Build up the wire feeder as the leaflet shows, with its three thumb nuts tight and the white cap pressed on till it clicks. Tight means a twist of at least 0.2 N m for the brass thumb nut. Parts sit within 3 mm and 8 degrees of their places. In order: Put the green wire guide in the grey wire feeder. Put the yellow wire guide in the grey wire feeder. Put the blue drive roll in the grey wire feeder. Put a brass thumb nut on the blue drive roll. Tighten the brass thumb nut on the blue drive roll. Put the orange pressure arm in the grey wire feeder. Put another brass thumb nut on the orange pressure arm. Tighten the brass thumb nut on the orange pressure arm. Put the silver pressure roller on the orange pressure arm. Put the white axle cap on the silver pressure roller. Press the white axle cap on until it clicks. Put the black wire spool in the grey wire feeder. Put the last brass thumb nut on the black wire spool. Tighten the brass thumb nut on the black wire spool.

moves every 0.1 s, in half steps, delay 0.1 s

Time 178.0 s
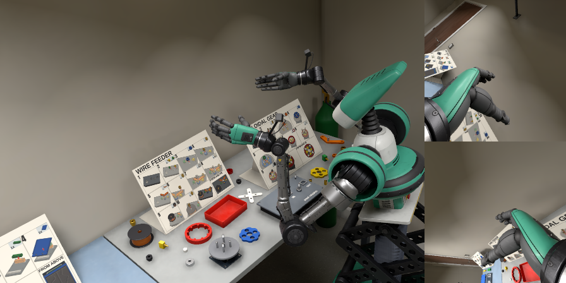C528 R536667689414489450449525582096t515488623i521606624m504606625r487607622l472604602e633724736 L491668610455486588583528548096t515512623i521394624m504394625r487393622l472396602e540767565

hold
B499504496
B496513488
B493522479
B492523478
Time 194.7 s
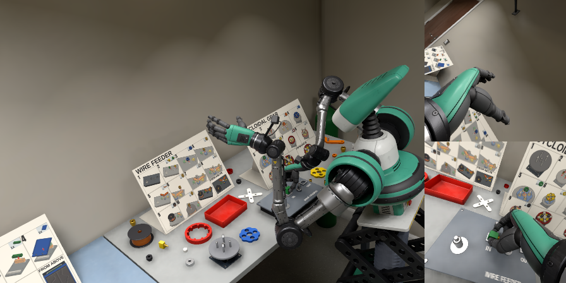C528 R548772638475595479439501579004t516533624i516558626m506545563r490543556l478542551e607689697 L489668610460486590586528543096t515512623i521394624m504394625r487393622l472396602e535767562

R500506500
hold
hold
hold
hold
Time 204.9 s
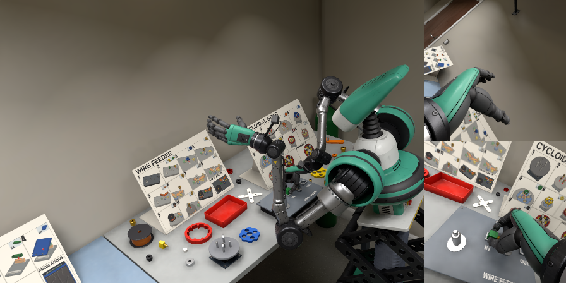C528 R548774638474596487436493577004t518533624i518558626m506545563r490543556l478542551e604689693 L489668610460486590586528543096t515512623i521394624m504394625r487393622l472396602e536767562

R500502500t500499500i500501500
R502502501t500499500
Rt500498500i500502500
Rt500498500i500502500
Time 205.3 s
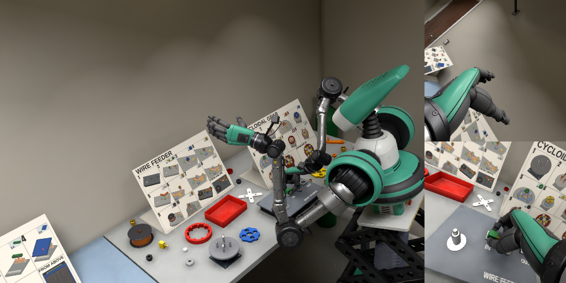C528 R548775638474596487436493577007t518531624i518561626m506545563r490543556l478542551e604689693 L489668610460486590586528543096t515512623i521394624m504394625r487393622l472396602e536767562

Rt499494500i499507500m500500502r500499501l500499501
Rt498493500i498507499m500499505r500499502l500499504
Rt497494500m500500506r500498506l500499503
Rt498499500i498501500m500500506r500499504l501499506
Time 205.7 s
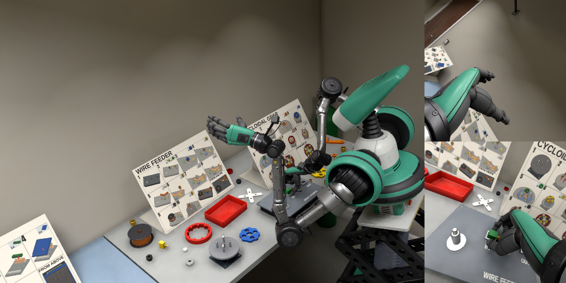C528 R548775638474596487436493577017t517524624i517568625m506544568r490542559l478540554e604689693 L489668610460486590586528543096t515512623i521394624m504394625r487393622l472396602e536767562

Rt499502500m500500506r500499507 Li499500500m500507500r500502500
Rt499502500m500500502r500499505l501499504 Li497500500m500533494r500520501l501508504
Rm500500502r500499503 Li495500500m501555473r501551487l503537506
Rm500500502r500500501 Li495500500m502550457r502562457l507561486
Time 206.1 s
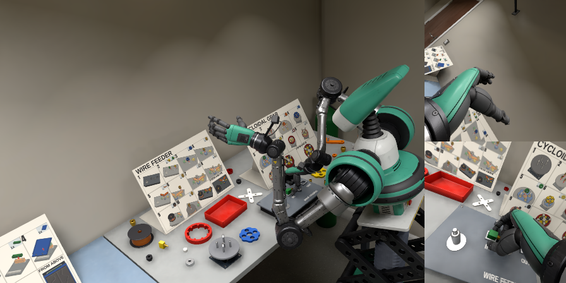C528 R548775638474596487436493577015t515526624i516567626m506544572r490540565l479539559e604689693 L489668610460486590586528543085t515512623i518395624m504429617r488418621l473409608e536767562

Rm500500502r500500501 Lm502527461r502541448l506553460
Rm500500501 Lr502515463l505526456
Lm500503492r501501487
Lm500501495
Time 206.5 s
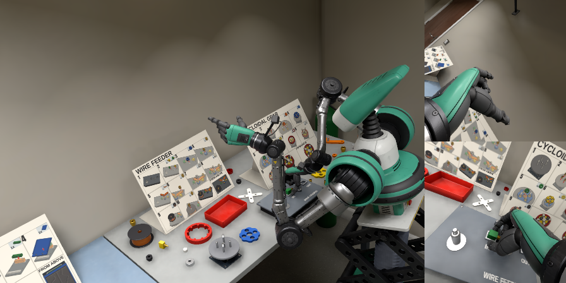C528 R548775638474596487436493577015t515526624i516567626m506544574r490540566l479539559e604689693 L489668610460486590586528543072t515512623i515395624m506456578r490460570l479462565e536767562

Lm500500496r500500498
Lr500500498l500500498
Lr500500498
Lr500500498l500500498
Ll500500498
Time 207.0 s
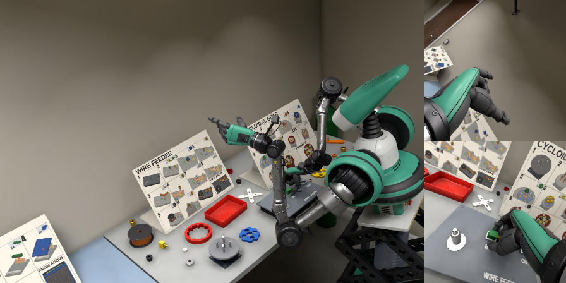C528 R548775638474596487436493577015t515526624i516567626m506544574r490540566l479539559e604689693 L489668610460486590586528543072t515512623i515395624m506456574r490460567l479462561e536767562

hold
R500496500 L500500500t500498501i500508502r500499499l500499499
R500478500 L490510497491498496500t500493502i500513502
R502456501500504500500t500498500i499502499 L476524495482498491500t500488501i500516501
R506454501495522497500t500492500i499508499 L458540490470496483500t500487501i500512500
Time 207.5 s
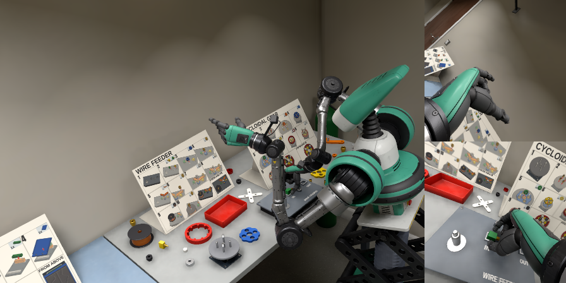C528 R548771638474596487437493577015t515526624i515568625m506544574r490540566l479539559e606687694 L487671610459493591587528542059t515506625i515408626m506456574r490460566l479461560e535766560

R513464502489542495500t500488500i500512500 L440556486460492478500i500510500
R516476503486558493500e489496481 L427570484451488473500i500512500
R518484504484566492500 L419578487443486470500t500496498i500512500
R518486504484570492500i500502500 L417580488441484471500t500492499i500512500
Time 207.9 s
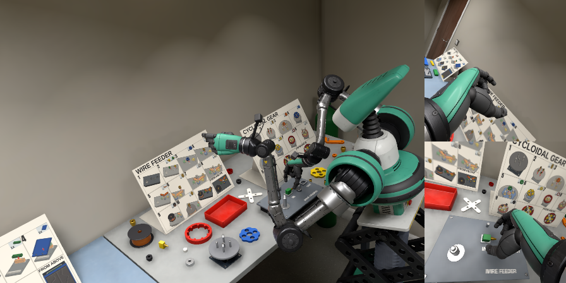C528 R551765639473596488470503595032t515514624i515579625m506544574r490540566l479539559e605686691 L472686607454531584589525539041t515496625i515423626m506456574r490460566l479461560e532758549

R519486507482572491500 L417580488442482474500t500490500i500511500
R519486507482570491500 L417582488443480474500t500488500i500506500
R519488507482570491500 L417584488445478475500t500489500i500504500
R519488507483570494500 L419586489450476475500t500490500
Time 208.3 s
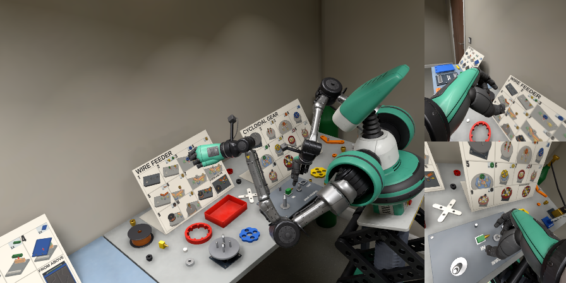C528 R555762640473596490521516596034t515514624i515580625m506544574r490540566l479539559e602689690 L455705602455569557588524541023t515482624i515432626m506457574r490460566l479461560e529748545

R518488504483572494500 L419588487457476479500t500499500i500504499
R517486506481570493500 L422590486467474481500t501487497i502515495m500500498r500500498l500500498
R514488507480570495500e506506514 L424594483475472483500t500497500i499500500m500499500r499500500l500501500
R513488509480570495500 L427596482485470486500t500496500i499495501m500500501r500500501
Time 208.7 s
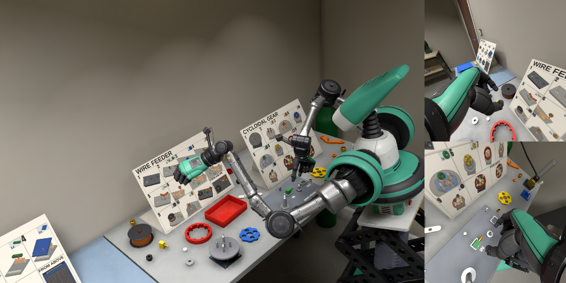C528 R559759642472596492566526571034t515514624i515580625m506544574r490540566l479539559e603691692 L438725597460587529583521551008t516472623i516441623m506456573r490460565l478461559e526744550

R513488509482570496500 L430598479495468488500t500494499i500502500m500501500r500500501l501500500
R511488510480570495500 L435600474510468489500t499500500i500497500m500501500l501500500e499510524
R509490509480570495500 L440602468524466492500
R506490510482568496500 L443602465533466492500
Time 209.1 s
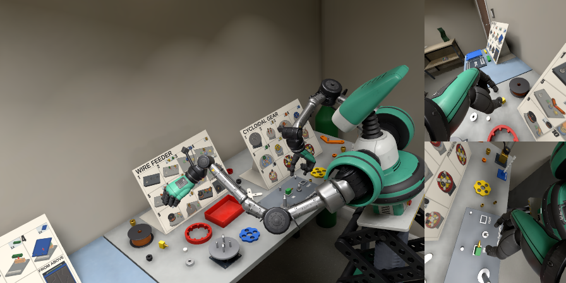C528 R561757644471596494592530525034t515514624i515580625m506544574r490540566l479539559e606693698 L425747591462589524571511570011t515472624i516435625m506457574r490460566l479461559e525746555

R505490512481568497500 L447600467536466491500t500501501
R503490513479570497500 L454588471533470492500
R502492514479570497500e540506542 L464574478528476494500
R500492513480568499500 L477558489520486496500
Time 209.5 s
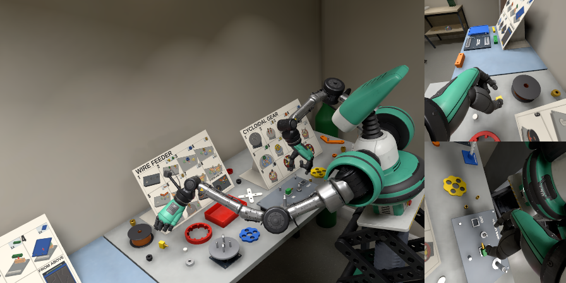C528 R561755646471596496592527473034t515514624i515580625m506544574r490540566l479539559e612695706 L415766584462585536555489583013t515473625i515433625m506457574r490460566l479461560e525748560

R497492514480568499500 L488544496510492498500
R497494514480570499500 L497528501
R497494514480568499500 L499516502
R498494513482560500500
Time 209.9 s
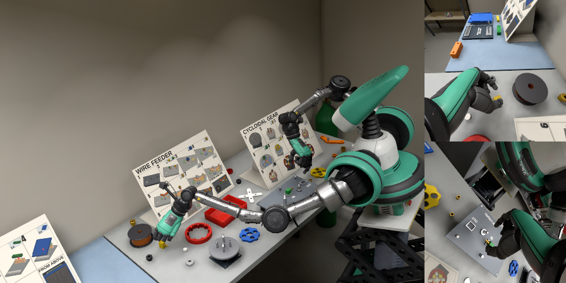C528 R561754649470595498567520428034t515514624i515580625m506544574r490540566l479539559e622696715 L413773584462584538552485584013t515473625i515433625m506457574r490460566l479461560e525749562

R497494510485550499500
R498496508488536501500
R499496506493524501500
hold
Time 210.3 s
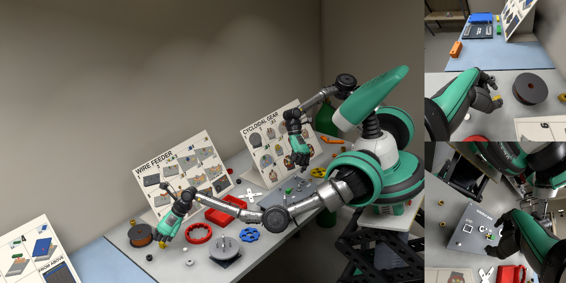C528 R560753651469595498544513411034t515514624i515580625m506544574r490540566l479539559e629697719 L413773584461584538552485584013t515473625i515433625m506457574r490460566l479461560e525749562

hold
R501500498500500500500
hold
R500500500 L502502501
L504516502500506500500
L504532500501510498500
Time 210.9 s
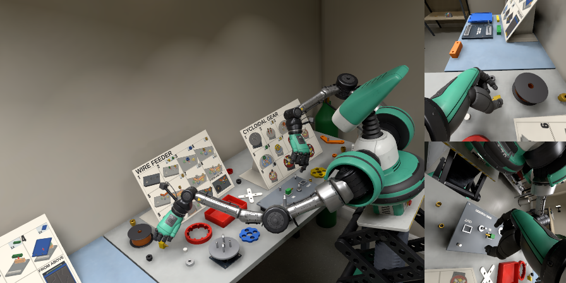C528 R560753651469595499543512410034t515514624i515580625m506544574r490540566l479539559e629697719 L414773584461584539552485584013t515473625i515433625m506457574r490460566l479461560e525750561

L503540499501508498500
L503538499t500497500
L502534501t500494500i500503501
L500528500t500494500
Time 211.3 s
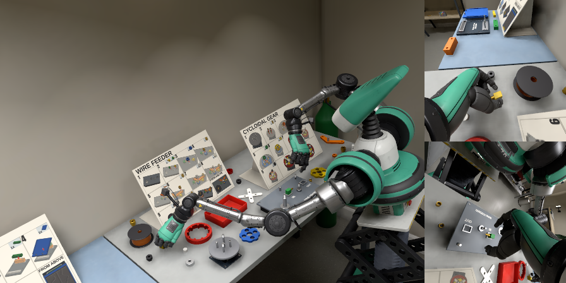C528 R560753651469595499543512410034t515514624i515580625m506544574r490540566l479539559e629697719 L414781584464584541556484582011t515472625i515433625m506457574r490460566l479461560e527753560

L500516500t500495500i500504500
Lt500495500i500507500
Lt500495500
Lt500497499i500503499
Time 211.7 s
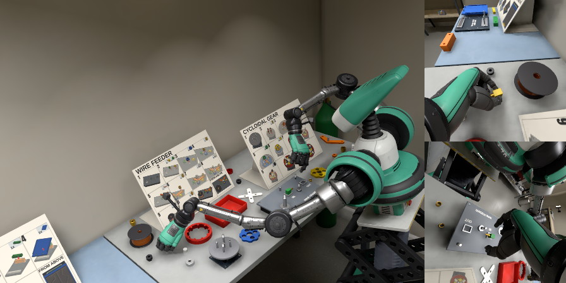C528 R560753651469595499543512410034t515514624i515580625m506544574r490540566l479539559e629697719 L414784584464584541556484582004t515466625i515438626m506457574r490460566l479461560e527753561

Lt501490496i502509496m500499498r500500498l500499499
Lt502484494i503515494m500500497r500500497l500500497
Lt502483494i503517494m500500497r500500497
Lm500500497r500500497l501500497
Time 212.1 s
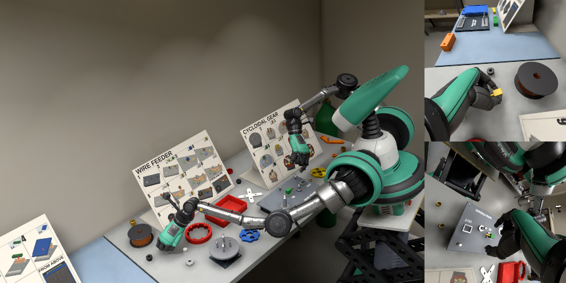C528 R560753651469595499543512410034t515514624i515580625m506544574r490540566l479539559e629697719 L414784584464584541555484582002t515464624i516439625m506456572r490460564l479461558e527753561

Lm500500497r500500497
Lm500500497r500500497l501499498
Lm500500497r500500497l500500498
hold
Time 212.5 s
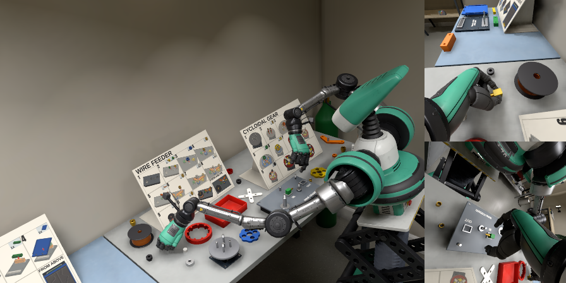C528 R560753651469595499543512410034t515514624i515580625m506544574r490540566l479539559e629697719 L414784584464584541555484582002t515465624i516439625m506456567r490460560l479461554e527753561

Lm500500497r500499497l500500498
hold
Lm500500497l500499498
hold
Lm500499498r499499499l500499499
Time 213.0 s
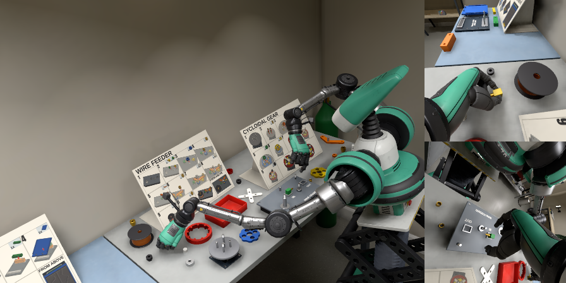C528 R560753651469595499543512410034t515514624i515580625m506544574r490540566l479539559e629697719 L414784584464584541555484582002t515465624i516439625m506456564r490459557l479460552e527753561

R500496496495500502500e506494501
R501492489487502503500e510496503
R501484485481502506500e519496507 Lr500498499l500499500
R499478479473504509500e522500509
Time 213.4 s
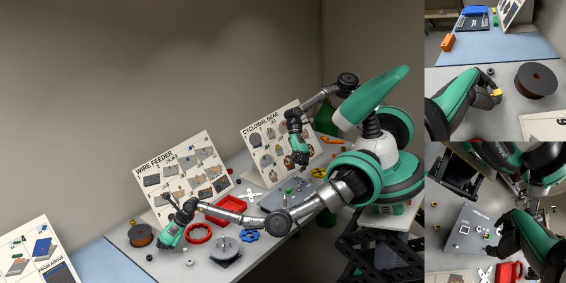C528 R560751649467594492542506409034t515514624i515580625m506544574r490540566l479539559e631696720 L414784584464584541555484582002t515465624i516439625m506455563r490458556l478459551e527753561

R494466477465508512500e530502512
R489458477459512515500e538500514
R482446482455518520500e544500515
R475440492452526525500e550504516
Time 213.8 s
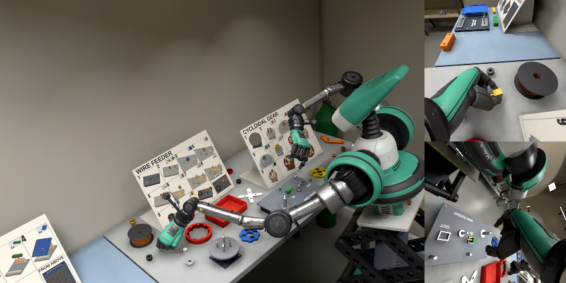C528 R557742643456584470534484407034t515514624i515580625m506544574r490540566l479539559e638696722 L414784584464584541555484582002t515465624i516439625m506455563r490457556l478458551e527753561

R467434508451536527500e556508517
R459430529454544526500e559512516
R456432549457552524500e563510513
R456444572462560519500e567516513
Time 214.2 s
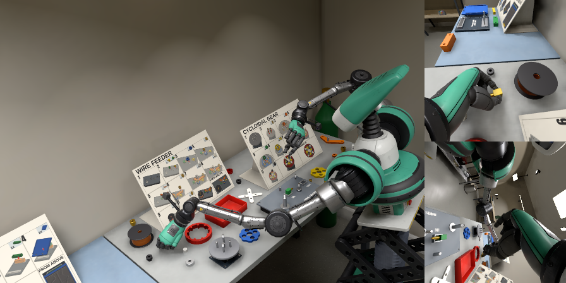C528 R548728648431562463511458410034t515514624i515580625m506544574r490540566l479539559e650697725 L414784584464584541555484582002t515465624i516439625m506455563r490457556l478458551e527753561

R462460595469568514500e569518509
R474482612475570506500e566522506
R488506619480570495500e565524503
R506532619484568483500e563526500
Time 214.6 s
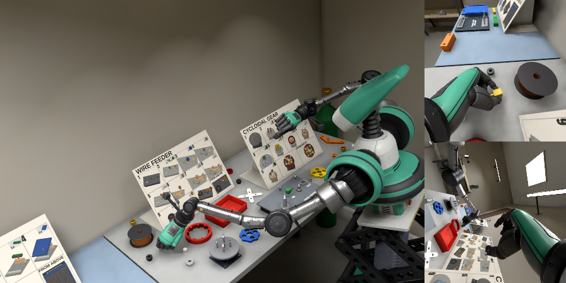C528 R541723671417555490470441425034t515514624i515580625m506544574r490540566l479539559e664701727 L414784584464584541556484582002t515465624i516439625m506455563r490457556l478458551e527753561

R524554610489560472500e563524498
R541566594491552464500e560524496
R558580573493542456500e556524494
R569582550493530456500e551526492
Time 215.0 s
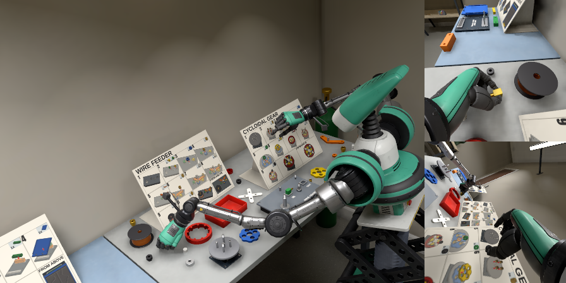C528 R549737692434573515432449447034t515514624i515580625m506544574r490540566l479539559e677707726 L414784584464584541555484582002t515465624i516439625m506455563r490457556l478458551e527753561

R571578528493520456500e542524492
R571570510492512458500
R565558499492506462500
R558546491491502469500
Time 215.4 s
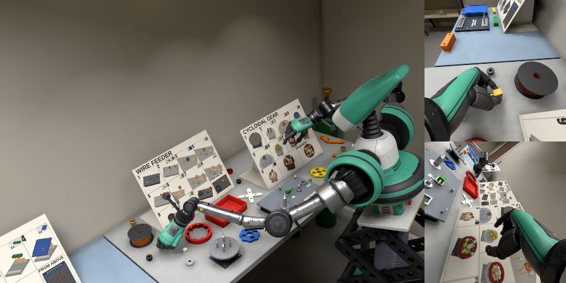C528 R565752696459590516415469457034t515514624i515580625m506544574r490540566l479539559e685712724 L414784584464584541556484582002t515465624i516439625m506455563r490457556l478458551e527753561

R546534487493498474500
R532522489495498482500
R519512494496498489500
hold
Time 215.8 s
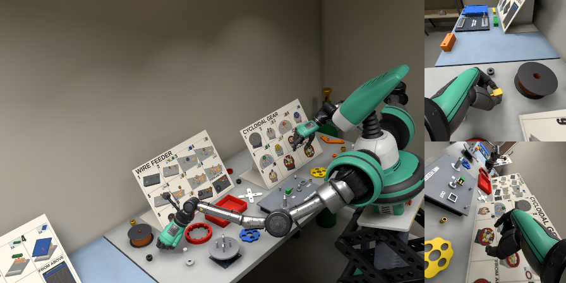C528 R573758694471595512412479458034t515514624i515580625m506544574r490540566l479539559e688714723 L414784584464584541555484582002t515465624i516439625m506455563r490457556l478458551e527753561

hold
hold
R501500498 L503472499
L508448502500502500500
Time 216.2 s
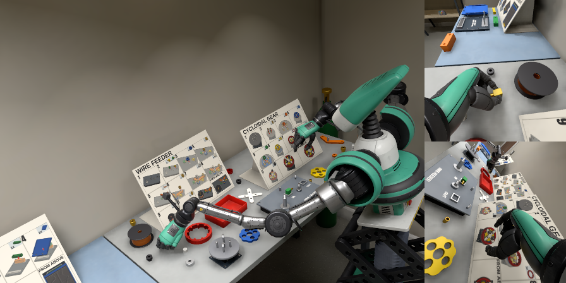C528 R573758694472595511412479457034t515514624i515580625m506544574r490540566l479539559e688714723 L414783584464584540555484582002t515465624i516439625m506455563r490457556l478458551e527753560

L531440513494510504500e506506470
L560452527486518506500e520526450
L590458540480526508500e530536439
R500498500 L609462549478530509500e534532436
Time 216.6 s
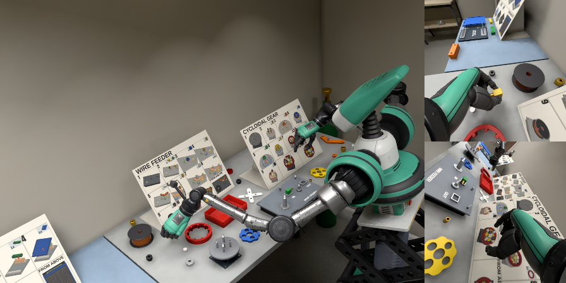C528 R573758694472595511412479457034t515514624i515580625m506544574r490540566l479539559e688714723 L425772589465586537565494576002t515464624i516439625m506455563r490457556l478458551e531757552

L618462556475534510500e532520440
L619464556473536509500e526510448
L618464554474536507500e519502458
L618466554475536506500e511496468
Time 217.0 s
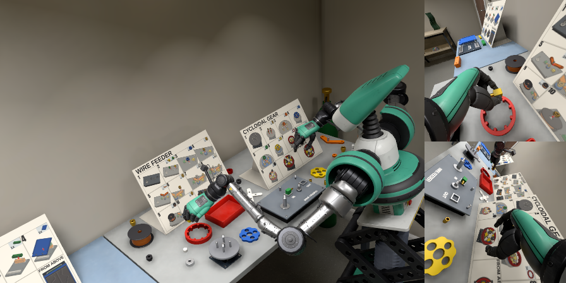C528 R573758694472595511412479457034t515514624i515580625m506544574r490540566l479539559e688714723 L450764600466590529581512558002t515464624i516439625m506455563r490457556l478458551e536759540

L618466556477538502500t503484494e506492478
L619470556478540500500e502492487
L620474555479540497500e496494498
L618478554480540495500e492496507
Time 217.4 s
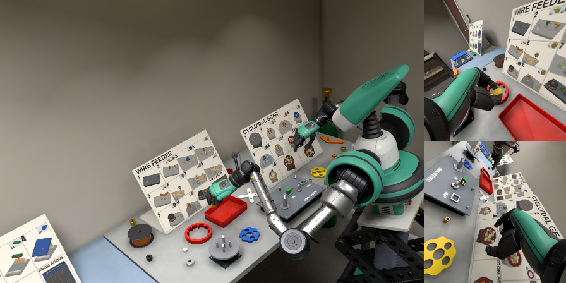C528 R573758694472595511412479457034t515514624i515580625m506544574r490540566l479539559e688714723 L474757612472593522593521531002t516464624i516439625m506455563r490457556l478458551e537758537

L618482554482542491500e491498518
L619488556486544487500e489504528
L620492555490544484500e489508537
L620496555492544480500e485500535
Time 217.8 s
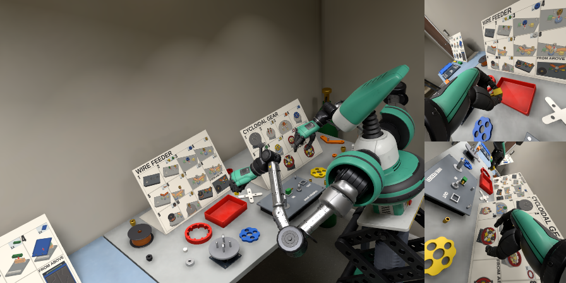C528 R573758694472595511412479458034t515514624i515580625m506544574r490540566l479539559e688715724 L499755623485597519599515500002t516464624i516439625m506455563r490457556l478458551e535759542

L618500556495546478500e480476519
L618506556501546476500e475458506
L617512553504546473500e479464503
L617514553508546470500e490492515
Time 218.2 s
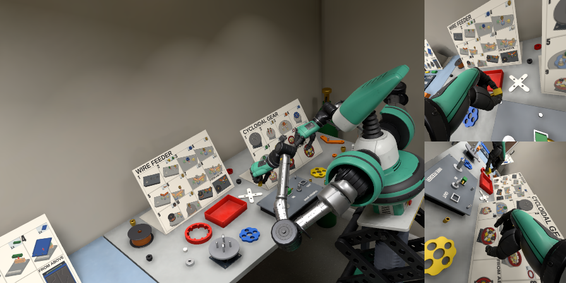C528 R573758694472595511412479458034t515514624i515580625m506544574r490540566l479539559e688714723 L524756635506598520595500469002t516464624i516439625m506455563r490457556l478458551e530752545

L617516553511546468500
L617516553515546469500
L612516553519542471500
L607518550519540471500
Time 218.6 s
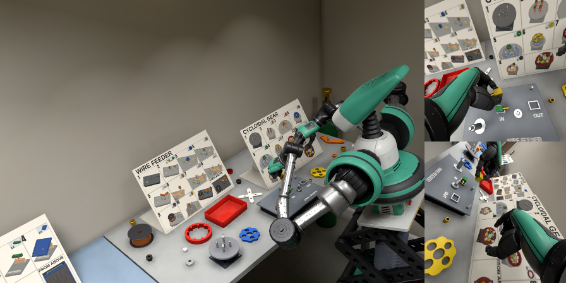C528 R573758694472595511412479458034t515514624i515580625m506544574r490540566l479539559e688714723 L549760646532592523579487440002t516464624i516439625m506455563r490457556l478458551e532759551

L592520543519534476500
L573522534516526481500
L544532519511514487500t501485495
L520538510505506494500
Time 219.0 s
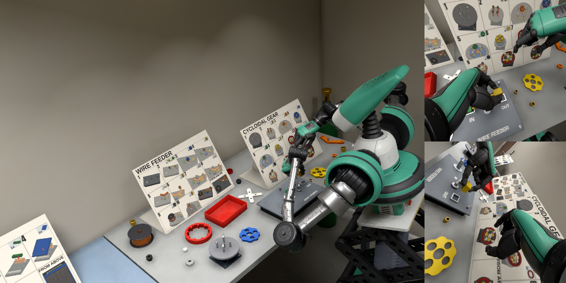C528 R573758694472595511412479457034t515514624i515580625m506544574r490540566l479539559e688714723 L565765654548584524564484425002t516464624i516439625m506455563r490457556l478458551e536766554

L505530503
L502518501
L500508500
hold
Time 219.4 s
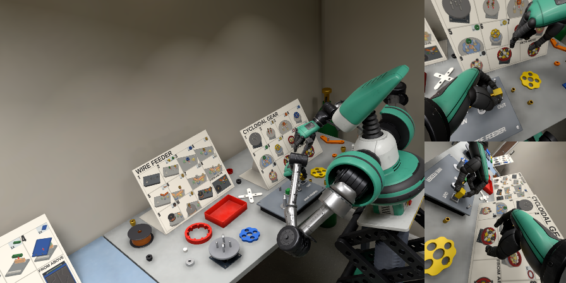C528 R573758694472595511412479457034t515514624i515580625m506544574r490540566l479539559e688714723 L565769654549584524563484424002t516464624i516439625m506455563r490457556l478458551e538768551

hold
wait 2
L501504498505496504500
L501508498505496507500
L500506500505498504500
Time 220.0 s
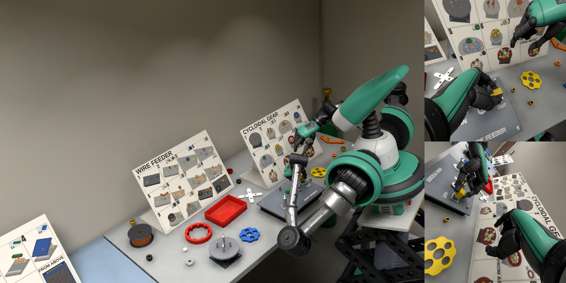C528 R573758694472595511412479457034t515514624i515580625m506544574r490540566l479539559e688714723 L565770654547584526565487425002t516464624i516439625m506455563r490457556l478458551e539768549

hold
L497500501502498501500
hold
hold
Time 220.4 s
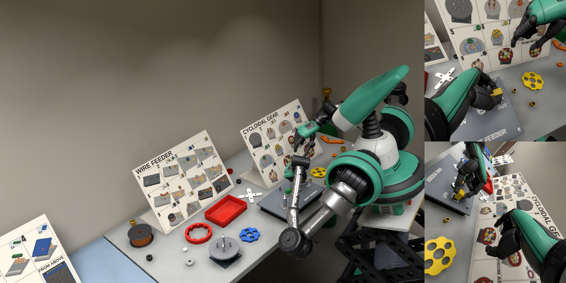C528 R573758694472595511412479458034t515514624i515580625m506544574r490540566l479539559e688714723 L565771654546584528566489426002t516464624i516439625m506455563r490457556l478458551e540768549

hold
L501504498499500497500
L502508496
L501506498499498497500
hold
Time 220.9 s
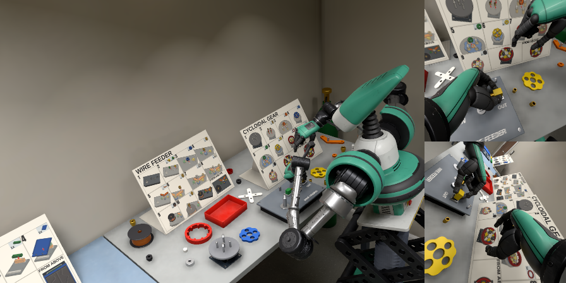C528 R573758694472595511412479457034t515514624i515580625m506544574r490540566l479539559e688714723 L565772654547584528566488426002t516464624i516439625m506455563r490457556l478458551e540768548

hold
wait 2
L501504498
L501508498
L501510498
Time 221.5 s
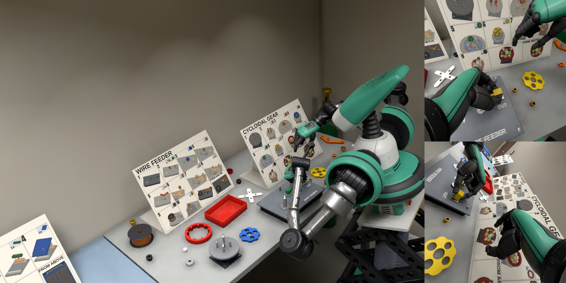C528 R573758694472595511412479457034t515514624i515580625m506544574r490540566l479539559e688714723 L565773654547584528566487426002t516464624i516439625m506455563r490457556l478458551e541769547

L501506498
L500504500t500485495i502518493
hold
hold
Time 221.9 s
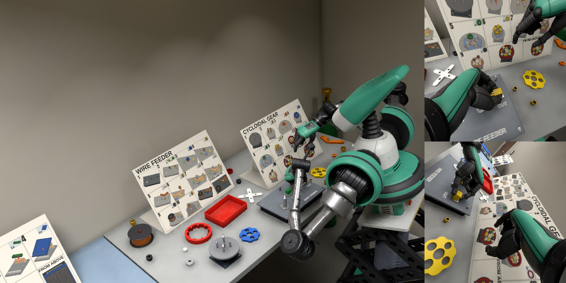C528 R573758694472595511412479457034t515514624i515580625m506544574r490540566l479539559e688714723 L565774654547584528566487426002t515464624i515439625m507455563r490457556l478458551e541769547

hold
hold
L500502500
L500506500t501488497i502513496
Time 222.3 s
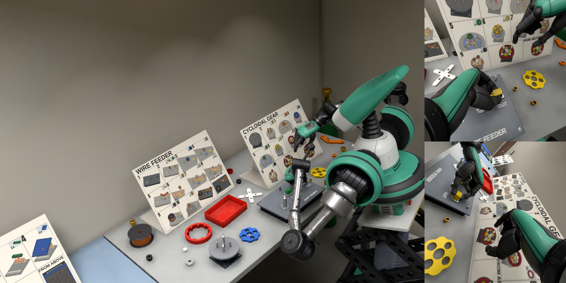C528 R573758694472595511412479457034t515514624i515580625m506544574r490540566l479539559e688714723 L565774654547584528566487426002t515465624i515439625m507455563r490457556l478458551e541769547

L501508498t501496499i501504499
Lt500501500i500499500
Li500498500
L500504500t500501500i499498500
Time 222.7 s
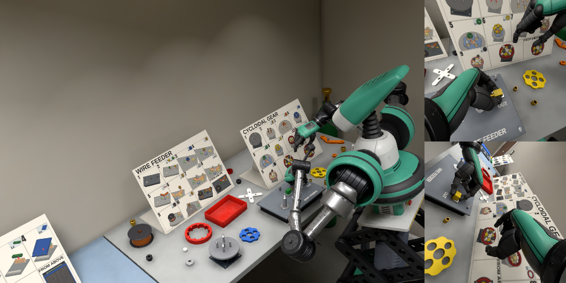C528 R573758694472595511412479457034t515514624i515580625m506544574r490540566l479539559e688714723 L565775653547584529567488426005t515467625i516438625m507455563r490457556l478458551e541769546

Lt500501499i499497500
Lt500506499i499493500m500500502r500501501l500501501
Lt500507499i499492500r500500503l500500503
Lt500505500i499493500m500501507r500501504l500501503
